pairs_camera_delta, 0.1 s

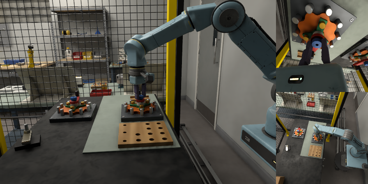R 1 16 824, 2 96 26, -76 19 -62, 26. Base. Camera 318, -3 -96 -27

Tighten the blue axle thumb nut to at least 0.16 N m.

position x=-1 y=+0 z=+2 rotation rx=+0.5 ry=+5.3 rz=+1.6 grip=-26 | base forward=+0 left=+0 turn_left=+0.0
